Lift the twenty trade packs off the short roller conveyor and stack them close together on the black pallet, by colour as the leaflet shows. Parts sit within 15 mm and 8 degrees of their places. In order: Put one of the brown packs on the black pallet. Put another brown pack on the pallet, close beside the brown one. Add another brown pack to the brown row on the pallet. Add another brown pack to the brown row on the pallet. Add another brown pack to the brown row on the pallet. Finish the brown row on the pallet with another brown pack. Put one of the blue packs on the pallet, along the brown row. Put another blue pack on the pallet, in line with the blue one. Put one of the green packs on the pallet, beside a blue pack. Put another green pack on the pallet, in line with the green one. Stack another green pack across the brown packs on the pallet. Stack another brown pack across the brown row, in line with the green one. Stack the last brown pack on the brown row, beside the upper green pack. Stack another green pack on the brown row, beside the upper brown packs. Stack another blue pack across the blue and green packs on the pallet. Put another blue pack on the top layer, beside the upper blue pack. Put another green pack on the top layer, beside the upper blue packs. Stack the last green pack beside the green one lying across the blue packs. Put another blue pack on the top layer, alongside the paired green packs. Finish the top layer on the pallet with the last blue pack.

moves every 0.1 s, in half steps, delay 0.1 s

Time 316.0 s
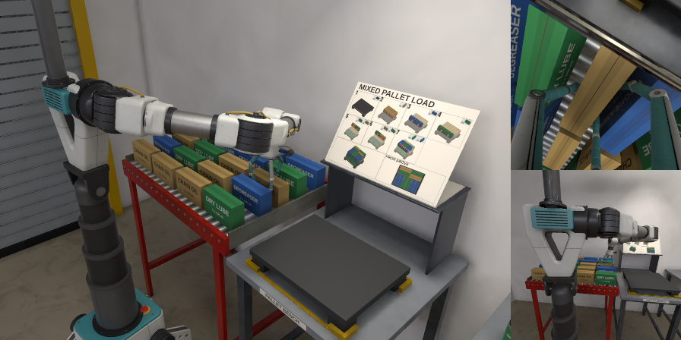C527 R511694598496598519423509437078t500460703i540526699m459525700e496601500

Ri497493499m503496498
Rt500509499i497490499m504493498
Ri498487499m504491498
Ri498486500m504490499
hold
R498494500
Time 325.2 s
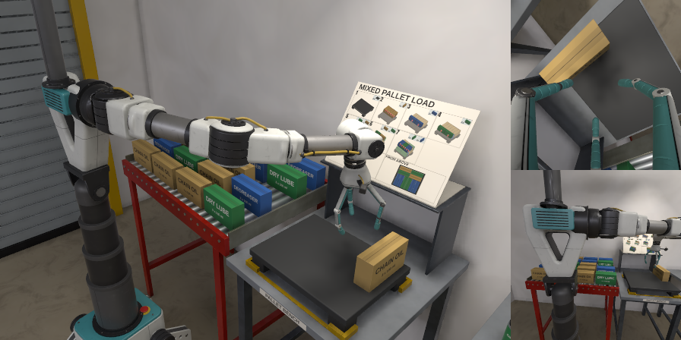C527 R572676507513599502409512540102t500442700i550528700m450528700e483591463

R391498581495458505500
R389498583497462505500
R389500583497464505500
R387500580497466505500
R387500579497466504500
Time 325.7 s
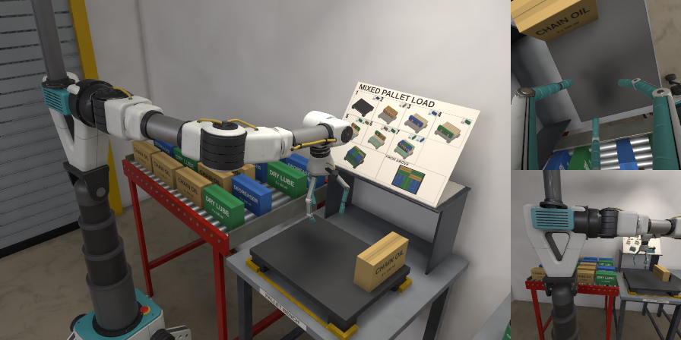C527 R548677525510599501401510511102t500442700i550528700m450528700e480591459

R387498579499468504500
R385498578499470504500
R385498578499472504500
R385500578497472504500
R385498578497474504500
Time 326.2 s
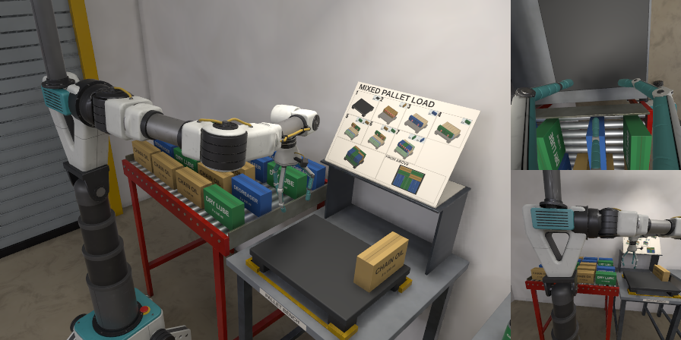C527 R523677542508600502401508488102t500442700i550528700m450528700e481591460

R385498578497474504500e524498532
R384500576499476504500e527498538
R384500576499476504500e527496545
R384500576499476504500e530498551
R384498574499476504500
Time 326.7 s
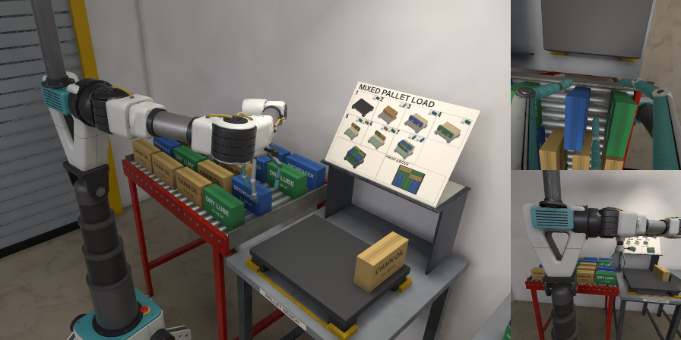C527 R498677559506600501405506469102t500442700i550528700m450528700e487591471

R384498574499478504500
R384500574499478504500
R384500576500478502500
R384500576500478502500e530504598
R382500573500480502500e526504610
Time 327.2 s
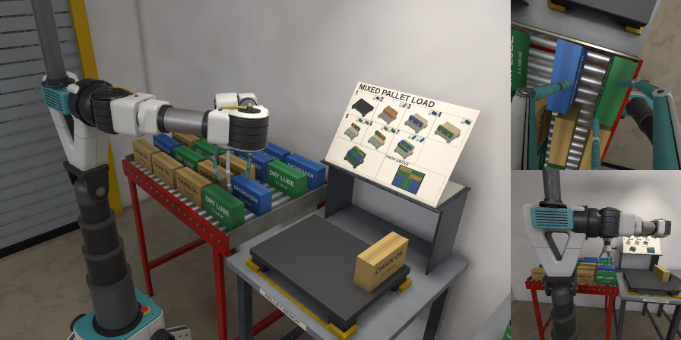C527 R473678575504600501412504453102t500442700i550528700m450528700e495592491

R382500573500480502500e522502617
R384500574500480502500e515508624
R384498574500480502500e508510628
R387498572500482502500e502508625
R390502567500484502500e495506622
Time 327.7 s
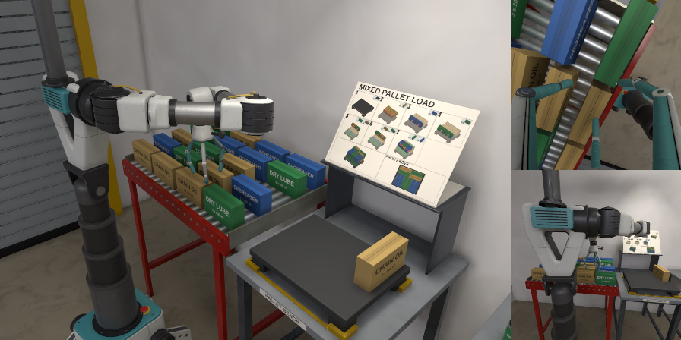C527 R448678592503600501419503441102t500442700i550528700m450528700e498593521

R409500554500486502500
R430500542500488502500
R458500524
hold
R494498501
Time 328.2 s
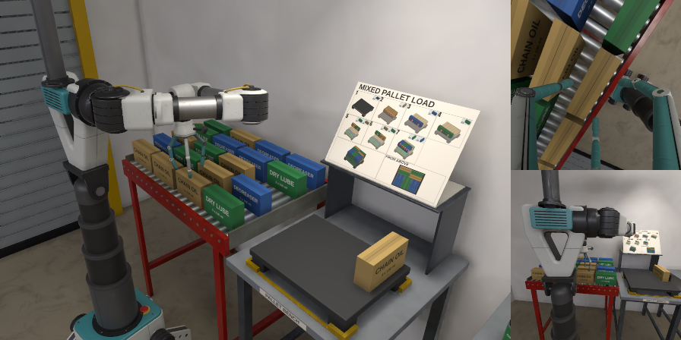C527 R435679600502600501424502435102t500442700i550528700m450528700e495594538

hold
hold
R498520498
R501542494502500502500
R503562495
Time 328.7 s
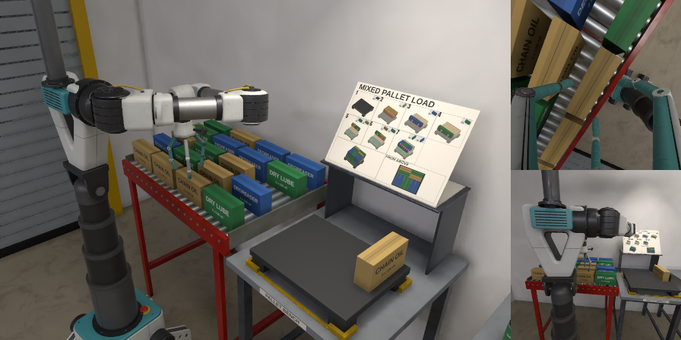C527 R435682600501600501424502435102t500442700i550528700m450528700e495596537

R502566498
R502558502
R501546504
R502526502
R500512500500500498500
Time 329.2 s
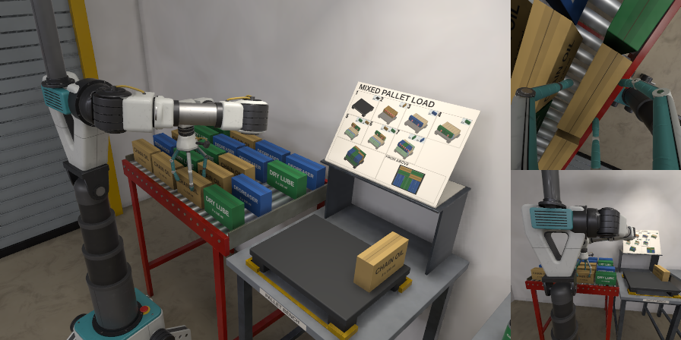C527 R436694600500600501424501435102t500442700i550528700m450528700e495603536

hold
R496498501
hold
Rt500513500i491495500m509495500
Rt500516500
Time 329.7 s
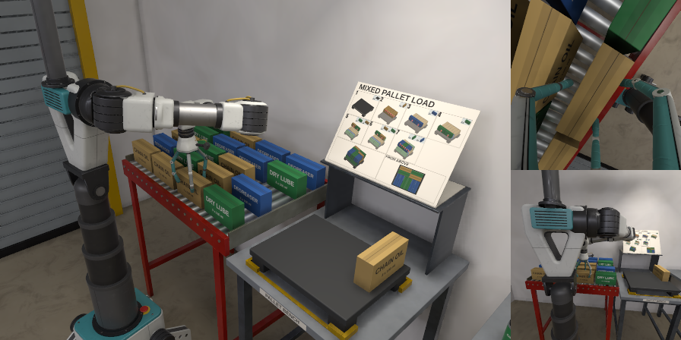C527 R436694600501600501424502435098t500445700i548527700m452528700e495603537

Rt500512502
Rt500509502
Rt500508502
Rt500510501
Rt500510501i499499499m501499500
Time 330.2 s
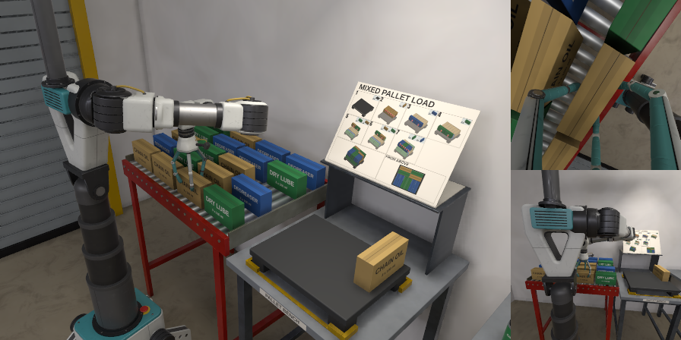C527 R436694600501600502424502435078t500459703i541524700m459525700e495603537

hold
Ri498496499m502496500
Rt500508499i498494498m502494499
Ri498493499m503493499
Ri498492499m503492499
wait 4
R500500500
hold
hold
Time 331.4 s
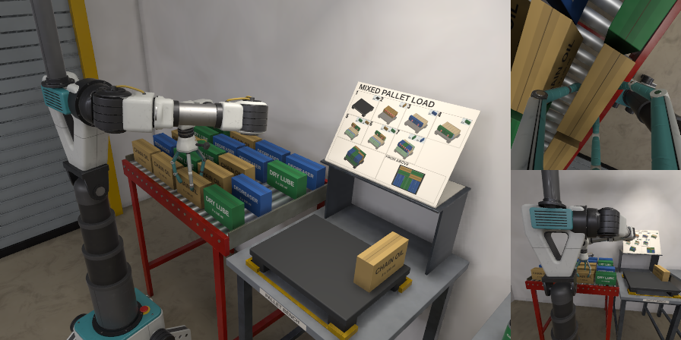C527 R436694600501600502424502435077t500459703i541524699m459524699e495603536

R498464500
R498428500e506462491
R498388502e509440488
R496368499e506430489
R496362499e505434487
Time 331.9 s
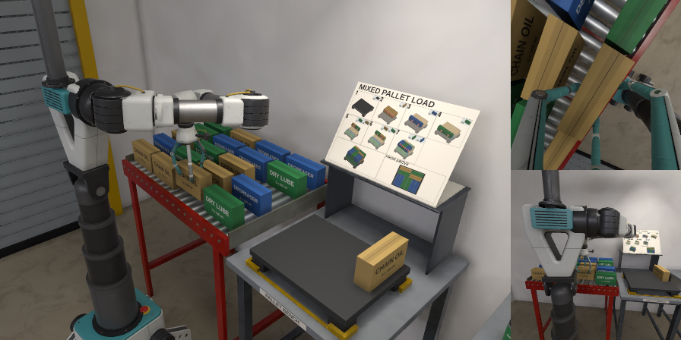C527 R436679600501600502424502435077t500459704i541523699m459523699e496594535

R496374499e502440490
R496414499e502462490
R496456499e502478492
hold
hold
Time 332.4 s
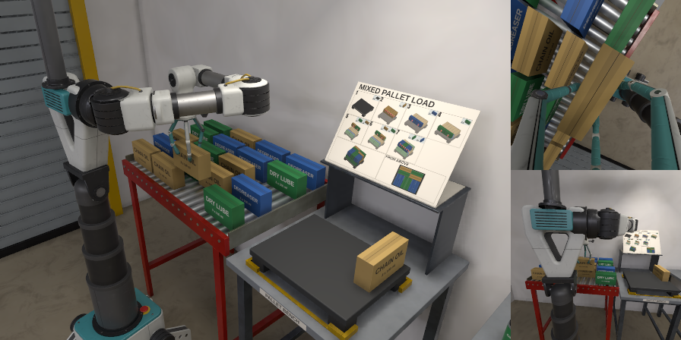C527 R436662600501600501424502435077t500459704i541523699m459523699e496586535

hold
R512490490500506500500
R534484476500512500500
R560482455500520500500
R580484441500526500500
R594488430500532500500
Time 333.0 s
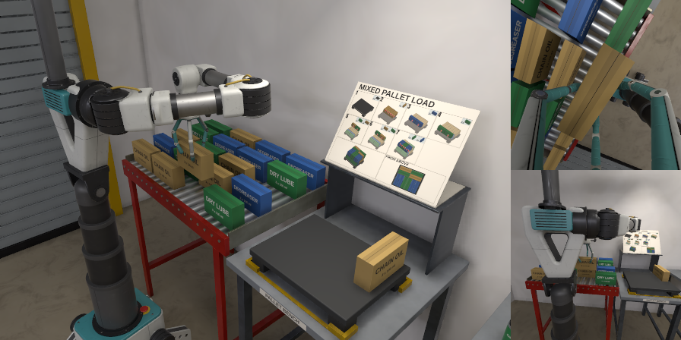C527 R443660595501600501419501441077t500459704i541523699m459523699e498586522

R603492428498534500500
R606494424498536500500
R608496425498536498500e481506365
R606496424498536498500e474504372
R606496424498534498500e467506383
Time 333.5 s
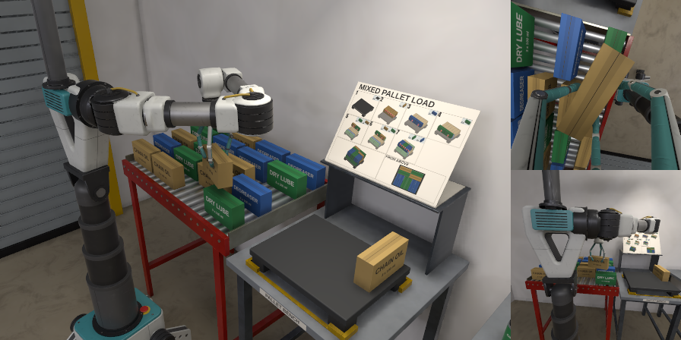C527 R467660579501600501407501464077t500459704i541523699m459523699e495587493

R605496426498534498500e465508393
R607494427500536498500e463508402
R607494427500536498500e463508413
R606494424498536498500e463508423
R606496424498536498500e467506434
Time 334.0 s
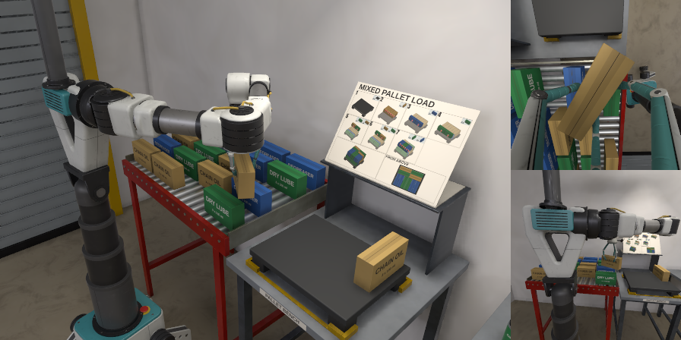C527 R491660563501600500400501491077t500459704i541523699m459523699e488589472

R606496424498536498500
R606498424498536498500
R606500424498534498500
R605506426500534498500
R605514428500534498500
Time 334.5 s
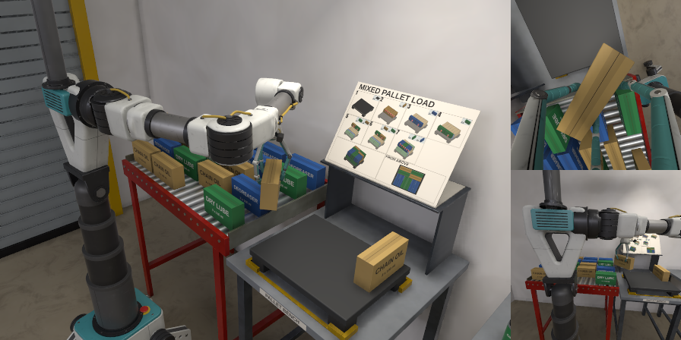C527 R516660546501600499402501518077t500459704i541523699m459523699e482590463

R603524428500534498500
R601530427498534498500
R601534427498534498500
R601536429498534498500
R601536429499534496500
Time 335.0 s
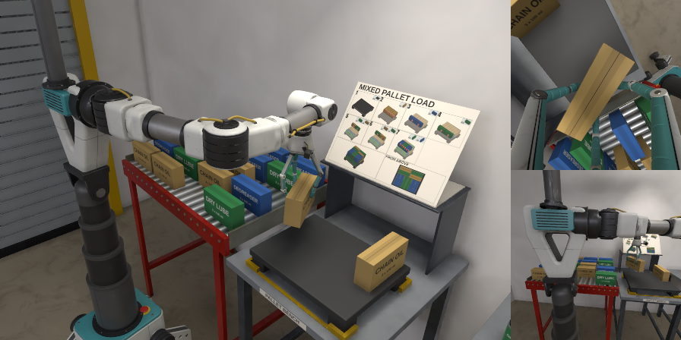C527 R539667530500600499409501542077t500459704i541523699m459523699e482591462

R601536429499534496500
R599536427499534496500
R599536429499534496500e528506543
R598534431499534496500e532508554
R593530436499530496500e535508565
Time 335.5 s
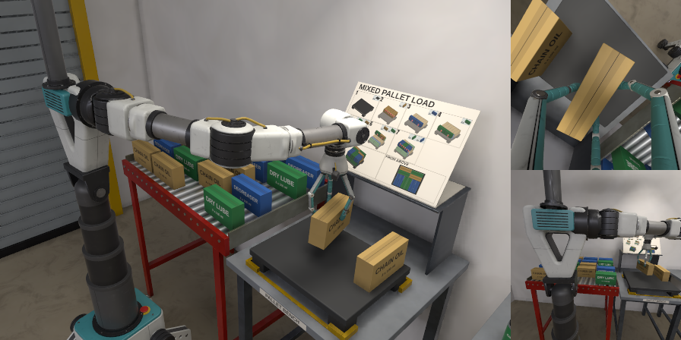C527 R562677514501600498423502564077t500459704i541523699m459523699e486593469

R577524445499526496500
R558516459499520496500
R530508476
R510500490
R498494498
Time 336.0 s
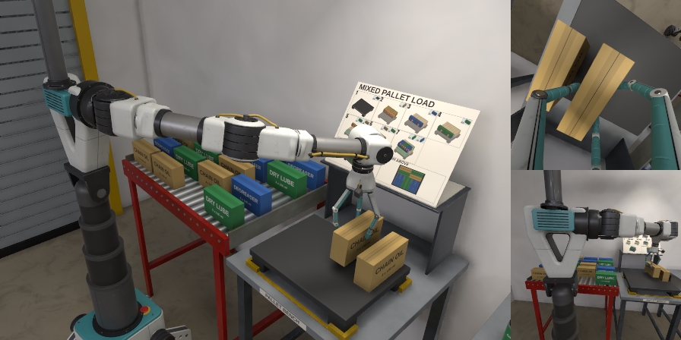C527 R577683504501600498435502576077t500459704i541523699m459523699e490594478

hold
hold
hold
hold
R492490500
hold
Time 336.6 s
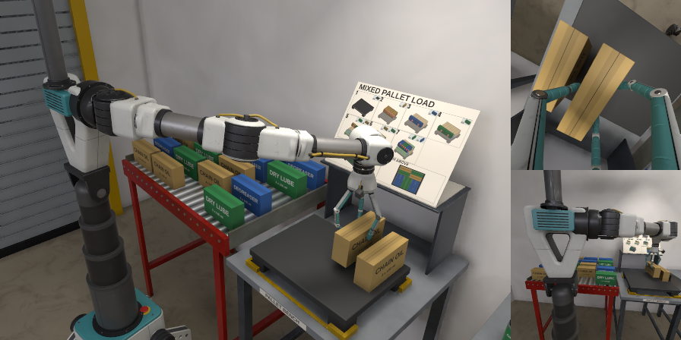C527 R577683504502600498435503576077t500459704i541523699m459523699e490594478

hold
R494492501
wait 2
R496504497502502500500
R497518495
R497530495
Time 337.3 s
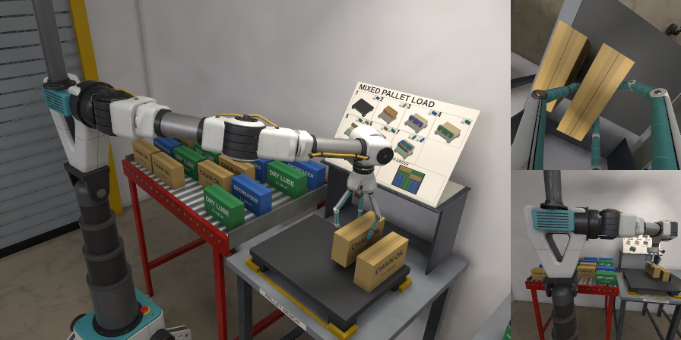C527 R577684504502600498435502576077t500459704i541523699m459523699e490595478

R496536497
R496530499
R494522501500500500500
R494510501
hold
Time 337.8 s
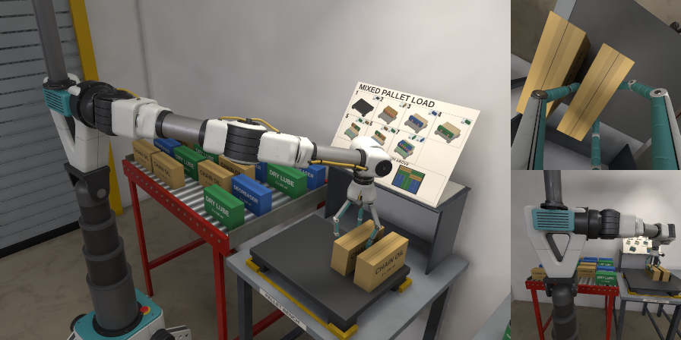C527 R577691503501600499435502576077t500459704i541523699m460523699e491598480

hold
Rt500501500i512507500m488507500
Rt500499500i517510500m483510500
Rt500499500i517509499m483509499
R494498499t500499500i517509498m483509498
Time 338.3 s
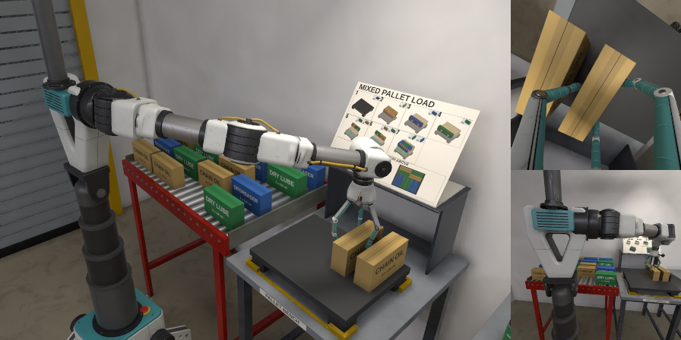C527 R577691503501600499435502576100t500459703i556532699m445532699e491598480

Ri510506499m489506499
Rt500501500i505504501m494504501
Ri502502502m497502501
R496496501i502501502m497502501
Ri504502501m495503501
Ri505503501m495503501
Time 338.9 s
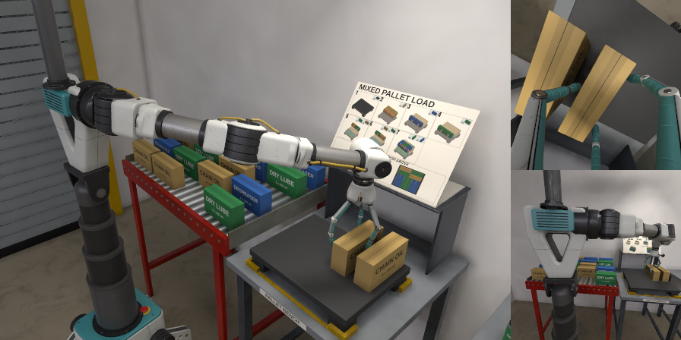C527 R577691503501600499435502576118t500459704i567538699m432539699e491598480

Ri505503500m495503500
Ri506503500m495503500
Ri504503500
R494494501
R493488503493500494500
R491480502484500487500
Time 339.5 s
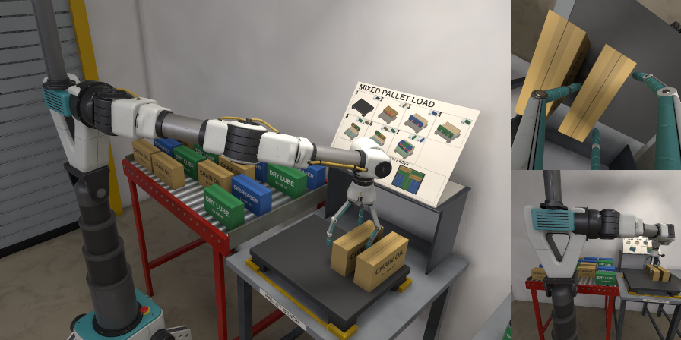C527 R577691503502600498436503576131t500459704i576544700m424544700e491597480

R491474504475500481500
R489476504470500475500
R491482506469500473500
R492490507469500473500
R492494507469500473500
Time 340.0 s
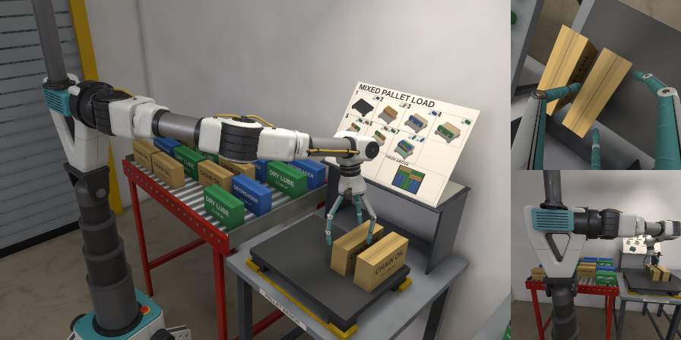C527 R577687503520595477438530573131t500459704i576544700m424544700e489594474

R493498505468500475500
R495498503470500475500
R498498498474500478500
R507498487482500486500
R515496479
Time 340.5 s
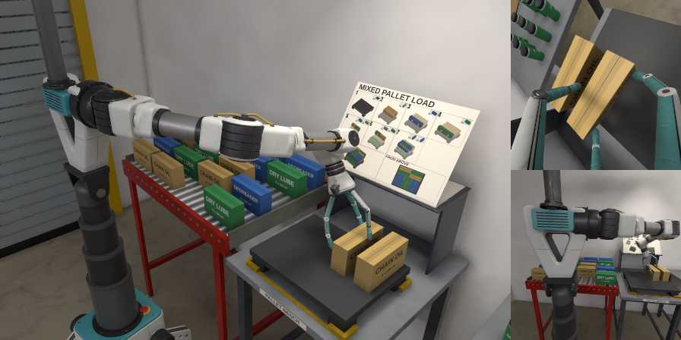C527 R579687502535584459446554564132t500459704i576544700m424544700e489593476

R520496474496500497500i500499500
R518496473i500498500m501498500
Ri500497499m501497500
Ri500496499m502496499
R493494505m502497500
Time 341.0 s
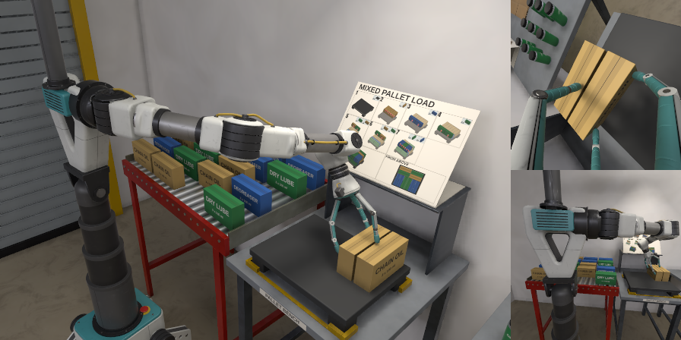C527 R582687497536583458446556563130t500459704i576543699m425543699e489594476

R485492513m501498500
Ri500500501m500500501
R490494508i500502501m499502500
Ri500503501
Rm499502500
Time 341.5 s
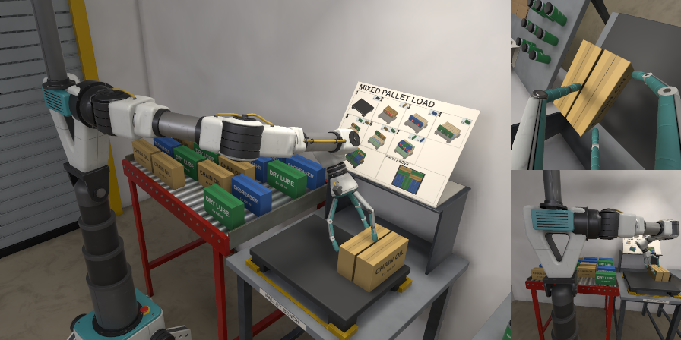C527 R581686499536583457446556563130t500459704i576543700m425543699e489594476

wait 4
R498496500
hold
hold
hold
R491480504t500483496i496498500m505497500
R485462511i491495500m510494500
R475442521504498503500i490494500m510494500
R465436531508498510500i491494500m510494500
